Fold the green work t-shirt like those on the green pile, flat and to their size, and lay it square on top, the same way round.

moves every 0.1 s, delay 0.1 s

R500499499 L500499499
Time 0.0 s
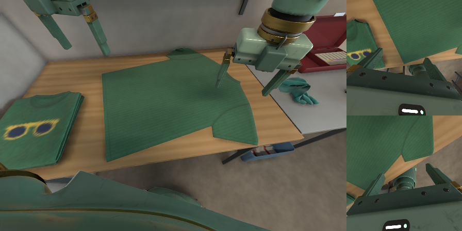C556 R546556307498600499596502474110e604501266 L443543329499600497597500475110e384509291 E514557

E510498
E535494
R500500500 L500500500 E569488
E601483
E619480
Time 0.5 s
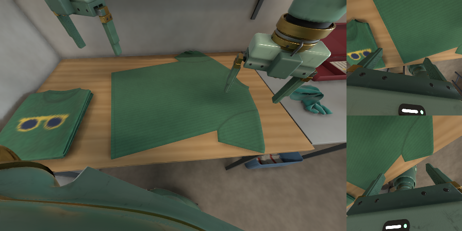C555 R558556298498600499591502458110e608502248 L459543337499600497591500459110e396509309 E524555

E619480
E599483
E565489
hold
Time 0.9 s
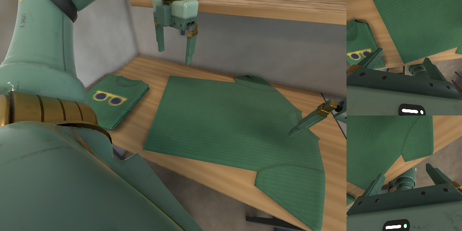C550 R581558264498600500562502422110e604503196 L511545343498600498563500422110e442511347 E551551

hold
hold
hold
hold
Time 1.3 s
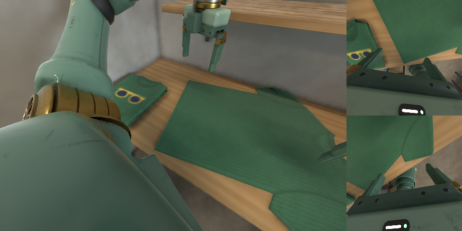C549 R584558257498600500556502417110e601503188 L520545341498600498557500418110e451511351 E555550

hold
E498499
E484492
E456478
E421461
E390447
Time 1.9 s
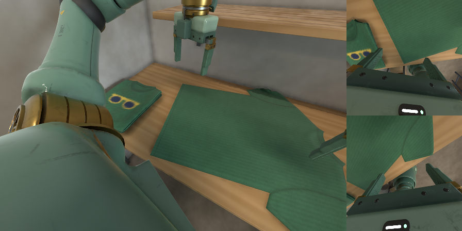C545 R579559268498600500567502426110e606505202 L504547342498600498568500427110e435513342 E547546

E374439
E375439
E394448
E428465
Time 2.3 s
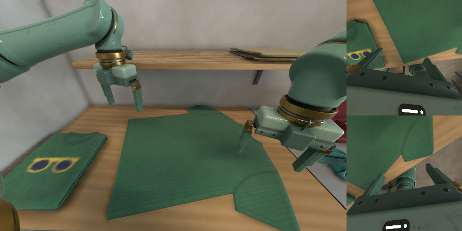C531 R550565299498600499595502468110e606510255 L449552327499600497595500469110e388518293 E518532

hold
hold
hold
hold
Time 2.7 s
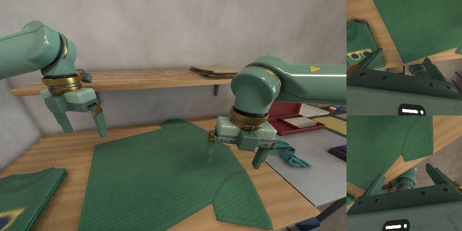C528 R540566305498600499598502481110e602511268 L436553319500600497598500482110e380519277 E510528

hold
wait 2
B497497505
B490492515
B482484528
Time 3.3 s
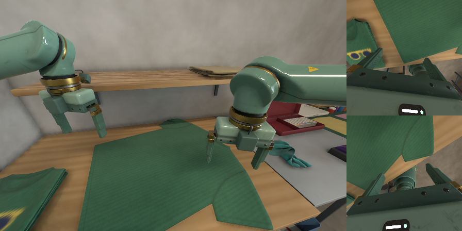C528 R540566305498600498598502481110e602511268 L436554319500600497598500482110e381519276 E510528

B474476541
B468469553
B463464561
B459461567
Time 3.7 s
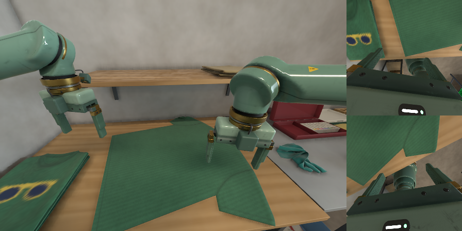C528 R540566305498600499598502481110e602511268 L436553319500600497598500482110e381519277 E510528

B458460568
B459461567
B461463563
B465467556
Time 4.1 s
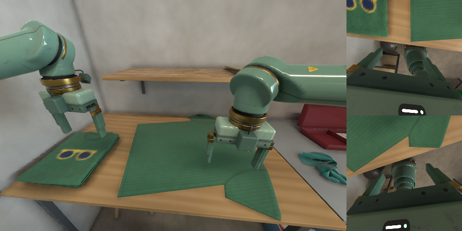C527 R540566305498600499598502481110e602512269 L436553319500600497598500482110e380520277 E510528

B472473546
B479481533
B488489519
hold
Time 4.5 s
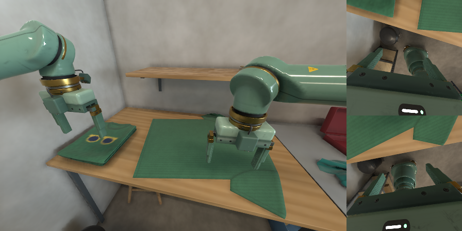C527 R540566305498600499598502481110e601512269 L436553319500600497598500482110e380520277 E510528

hold
hold
hold
hold
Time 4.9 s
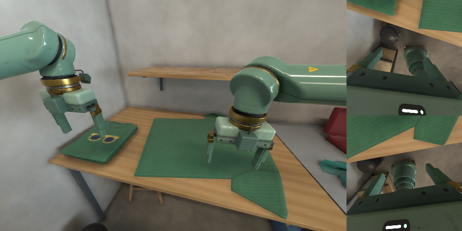C528 R540566305498600499598502481110e602511268 L436553319500600497598500482110e380519277 E510528

hold
hold
E496506
E487528
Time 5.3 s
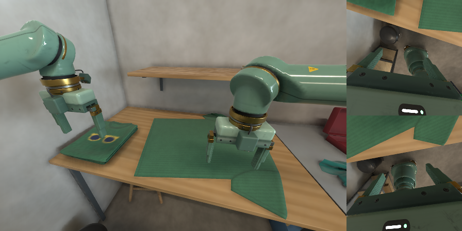C528 R540566305498600499598502481110e601511269 L435553319500600497598500482110e380519277 E510528

E474557
E464578
E463580
E473559
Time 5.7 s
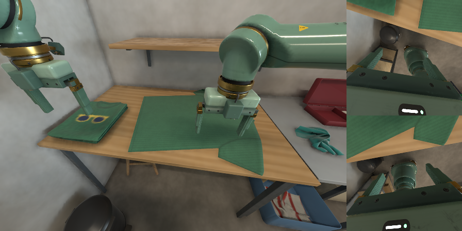C543 R530560311498600499600502493110e596506283 L425548312500600497600500495110e375514264 E503543

hold
hold
hold
hold
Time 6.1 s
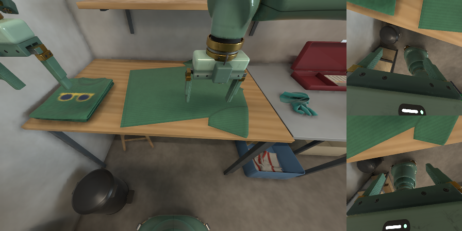C549 R526558314498600498600502498110e593503289 L421545310500600497600500500110e374511259 E500550

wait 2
R502501500500502500460 L501502500500502500460
R505504500500504500460 L502505502500504500460
R508507500500506500460 L504509504500506500460
R511509501500509500472 L506512505500509500475
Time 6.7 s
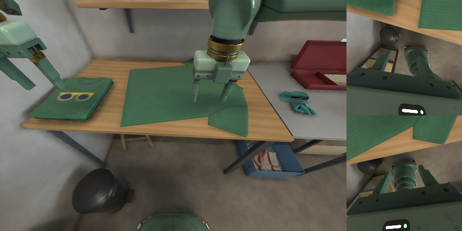C549 R528559314498600498600502493065e594504289 L421547311500600497600500495061e374512260 E500550

R514512502500512500500 L507516506500512500500
R517515502500514500500 L508519508500514500500
R519517503500515500500 L509522510501515500500
R520518503500516500500 L510524510501516500500
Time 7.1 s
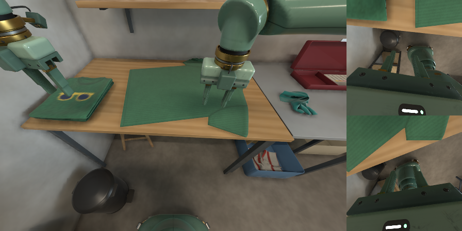C549 R534566315498600499597502474046e600508288 L424555314499600497597500476046e375516264 E500550

R521519503500517500500 L510525510500517500500
R521518503500517500500 L510524510500518500500
R521518503500517500500 L510524511501517500500
R521518503500517500500 L511524511501517500500
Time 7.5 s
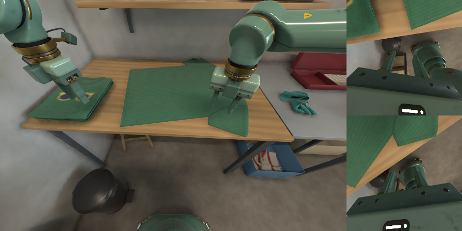C549 R543573317497600499587502451046e607514285 L428566319498600497588500452046e377522270 E500550

R521518503500518500500 L511525510500517500500
R522518503500518499500 L511525510500517499500
R521517503500517499500 L510524511501517499500
R521518503501517500500 L509523511501517500500
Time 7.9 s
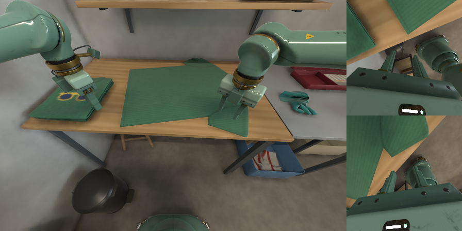C549 R551581318498600499572501431046e612519282 L432576323498600497573500432046e379528275 E500550

R521518503501517500500 L510524510501518500500
R521518503500517500500 L510524510500518500500
R520518503500517500500 L510524511500517500500
R521519504500517500500 L510524511501517500500
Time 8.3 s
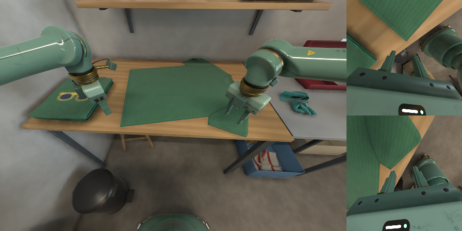C549 R559589320498600500553501415046e617524279 L436587328497600498554499416046e383535280 E500550

R521519504500517500500 L510524511501517500500
R521518503500517500500 L510524511501517500500
R519517503500516500500 L509523510500516500500
R518515503500515500500 L509520508500514500500
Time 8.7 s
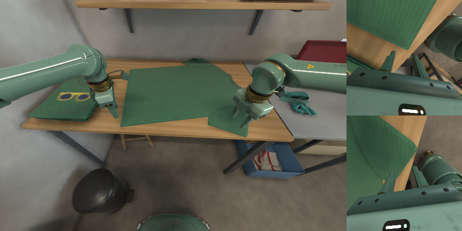C549 R568597322497600500531501405046e621529275 L440597332497600498531500405046e387542284 E500550

R515512502501513499500 L507517507501512500500
R512510501501510499500 L506514506501510500500
R509507500500507500500 L504510504501508500500
R507505501500505500500 L503507502500505500500
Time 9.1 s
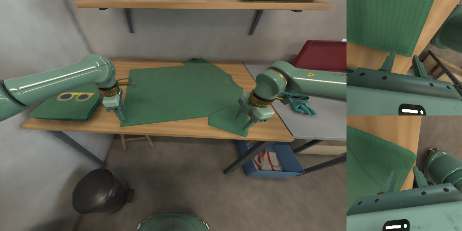C549 R573602323498600501516501401046e623532273 L442603335497600499516500401046e391547287 E500550

R504502500500503500500 L501503501500503499500
hold
L500500500501500500500
hold
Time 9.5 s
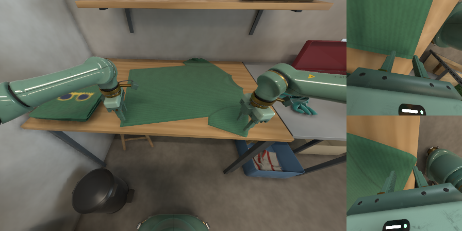C549 R574602323498600501513501401046e623532273 L443604336497600500514500401046e391548287 E500550

hold
L500499499
hold
L500498499
L500498498
hold
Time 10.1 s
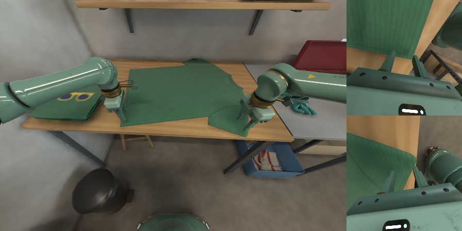C549 R574602323498600501513501401046e623532273 L443604336497600500514500401046e391548287 E500550

R499499499
hold
hold
R501501499 L499501500
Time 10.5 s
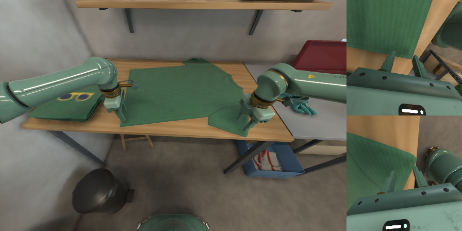C549 R574602323498600501513501401046e623532273 L443604335497600500514500401046e391547286 E500550

R501504499 L499504500
R501508499 L498508499
R501510499 L498510499
R501510499 L498510499
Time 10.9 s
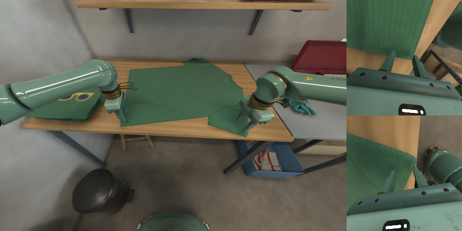C549 R574605322498600501513501401046e623533273 L442607335497600500514500401046e390549286 E500550

R501510499 L498509500
R500509499 L498509499
R500508499 L499508499
R500506499 L500507499
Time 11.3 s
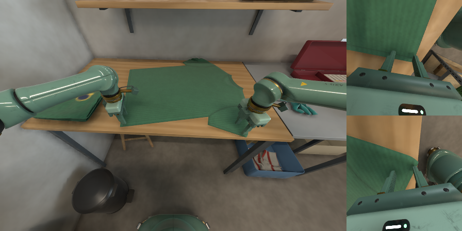C549 R574609322498600501513501401046e623535273 L441611335497600500514500401046e390551285 E500550

R500506499 L500506500
R499506500 L500505500
R499505500 L500504500
R500503499 L500503499
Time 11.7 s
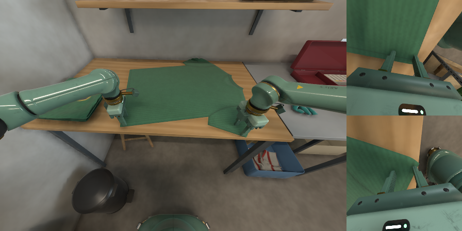C549 R574612322498600501513501401046e623536274 L441613335497600500514500401046e391553285 E500550

hold
hold
L500500500
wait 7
R500502499500500500497 L500501500500500500497
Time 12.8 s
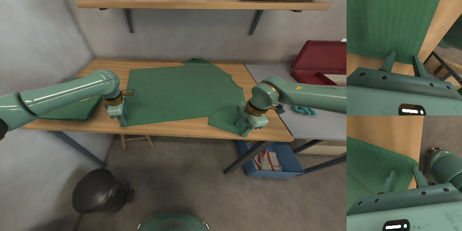C549 R574612322498600501513501401046e623536274 L442614335497600500514500401046e391553285 E500550

hold
R500502499500500500497 L500501499500500500497
hold
R500502500500500500497 L500501499499500500497
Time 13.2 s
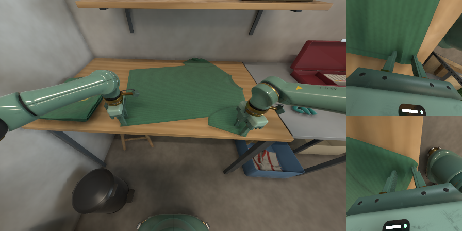C549 R574612322498600501513502401040e623536274 L441614335497600500514501401040e391553285 E500550

hold
R501502500500500500497 L500501500500500500497
hold
R501502499500500500497 L500501500500500500497
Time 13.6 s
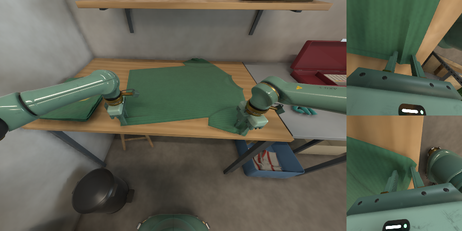C549 R574612323498600501513502401034e623536274 L442614336497600500514501401034e391553286 E500550

hold
R500502499500500500497 L500501499499500500497
hold
R500502500500500500497 L500501499500500500497
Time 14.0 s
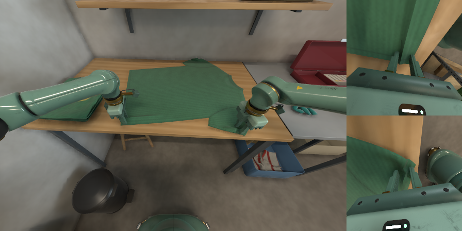C549 R574612322498600501513502401029e623536274 L441614335497600500514500401029e391553286 E500550

hold
R501502499500500500497 L500501500500500500497
hold
R500502499500500500497 L500501499499500500497
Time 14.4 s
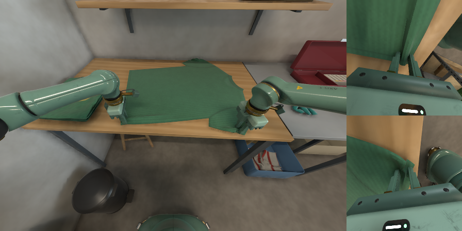C549 R574612322498600501513502401023e623536274 L442614336497600500514501401023e391553286 E500550

hold
R500502500500500499497 L500501500500500500497
hold
R501502500500500500497 L500501499500500500497
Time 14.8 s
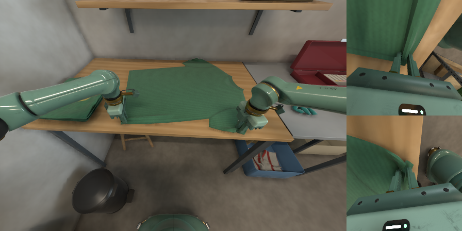C549 R574612323498600501513502401018e623536274 L441614336497600500514500401017e391553286 E500550

hold
R501502499500500500497 L501501499500500500497
R500502499500500500494 L500501500500500500495
L500501500499500500496
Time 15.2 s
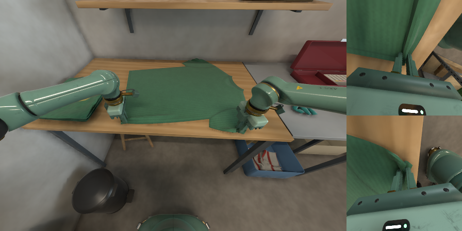C549 R574612322498600502513502401009e623536274 L442614335497600500514501401009e391553286 E500550

R500502499500500500497 L500501500499500500497
L500501499500500500497
R501502500500500500497
hold
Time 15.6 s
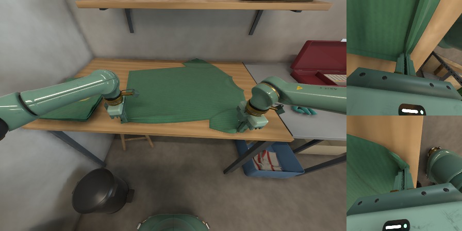C549 R574612322498600502513502401003e623536274 L442614335497600500514501401003e391553286 E500550

hold
R500502499500500500504
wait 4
R500500499 L500500499
R500498497 L500498498
R499495496 L499495497
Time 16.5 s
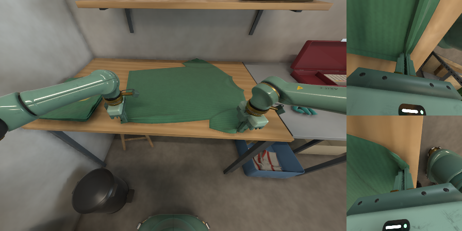C549 R574611322498600502513502401004e623536273 L441613335497600500514500401003e390553285 E500550

R499491494 L499492496500501500500
R498489493500501500500 L498491496
R497489491 L498491495500501500500
R496491489498502500500 L498493493499502500500
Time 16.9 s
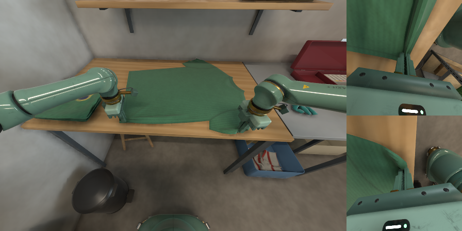C549 R573608319498600502512502401004e624535272 L441610334497600500513501401003e389551284 E500550

R496493487497502500500 L497496492498502500500
R496495486496502499500 L496498492498502500500
R495496485496502499500 L497499492498502500500
R495496485496502500500e501495499 L497499492498502500500
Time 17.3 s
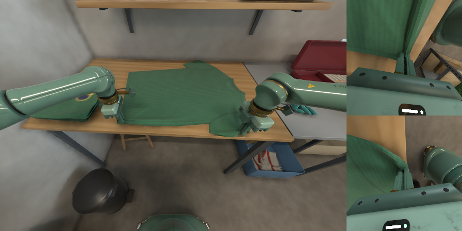C549 R571605314499600497509497400004e625534271 L440609330497600498510498401003e387550283 E500550

R495495485497502500500 L497498492498502500500
R495495484497502500500 L497498491498502500500
R495496483496502500500 L497498491498502500500
R495497483496502500500 L496499491498502500500
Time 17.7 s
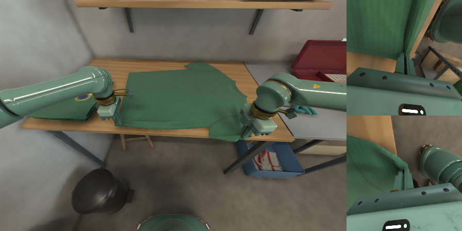C549 R569603307498600493506493400004e626532270 L438608327497600495507495400003e385549282 E500550

R494497483496502500500 L496499492498503500500
R494496483496502500500 L496499491
R494497482496502500500 L496499491498502500500
R494497482496502500500 L496499491498502500500
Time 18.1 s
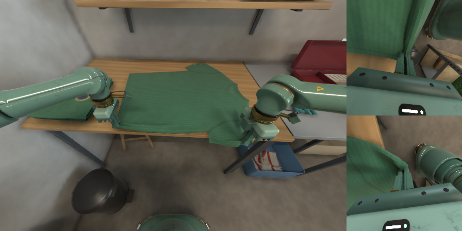C549 R567602301498599488503488401004e626532269 L437608323497600493504493400003e384549280 E500550

R494498481496502500500 L496499492498502500500
R495498481496502500500 L496500491498502500500
R495498480496502500500 L496500491498502500500
R494498479497502500500 L496500491498503500500
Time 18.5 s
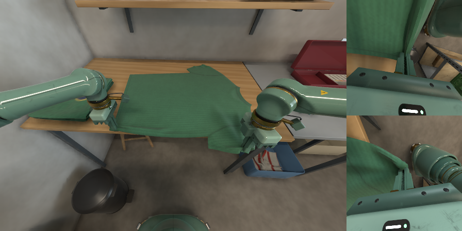C549 R564601293498598482500482402004e627533268 L435608320497599490501490400003e382549278 E500550

R493499478497502500500 L496499491
R493498478496502500500 L495499490498502500500
R493498479496502500500 L495499491498502500500
R493498480496502500500 L496499492498502500500
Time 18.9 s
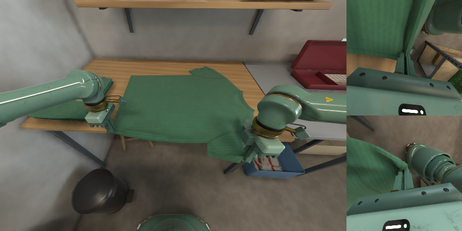C549 R562600284498598478497478402004e627533267 L433608317497599488498488401003e380548276 E500550

R494499482497502500500 L496500493499502500500
R495499485497502500500 L497500494499502500500
R496500487 L498500494
R497500490 L499499495499501500500
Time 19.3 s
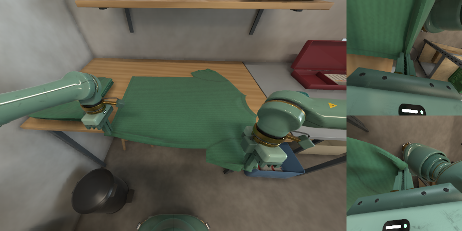C549 R559600278497597475495475403004e627534267 L432608314496599487496487401003e379548274 E500550

R498500493499500500500 L499499497
R499499496 L499499499
hold
hold
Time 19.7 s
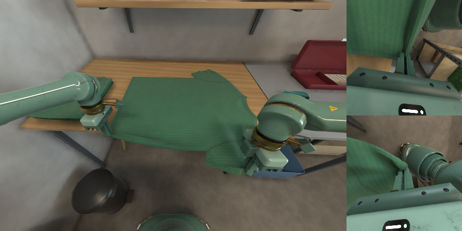C549 R559600276497596474495474404004e627534267 L431608313496599486495486401003e378548274 E500550

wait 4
R500497501 L500498500
R500493503 L500497501499500500500
R500489506499500500500 L500496502498500500500
R500485510498500500500 L500495503497500500500
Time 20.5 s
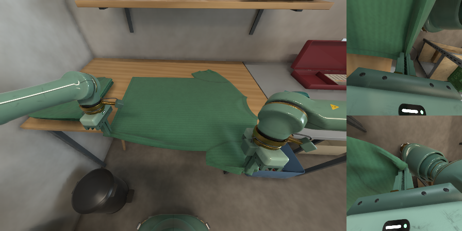C549 R559598277497596474495474404004e627533268 L431607314496599485495485401003e379547275 E500550

R501482514 L500493505496500500500
R501479516498500500500e495486505 L500492507496500500500
R501479518498500500500 L500492507496500500500
R501480521498500500500 L500493507496500500500
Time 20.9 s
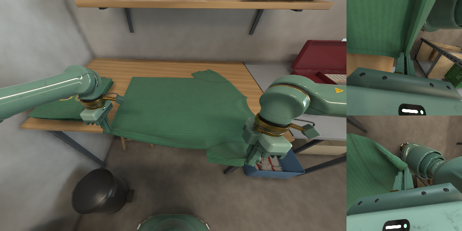C549 R559591284497596471495471404004e625529270 L431604316496598480496480402003e381546278 E500550

R501482522497500500500 L500494508496500500500
R501483524 L500494508496501501500
R501485524498500499500 L500495508496500501500
R501487525498500499500 L500496508496500500500
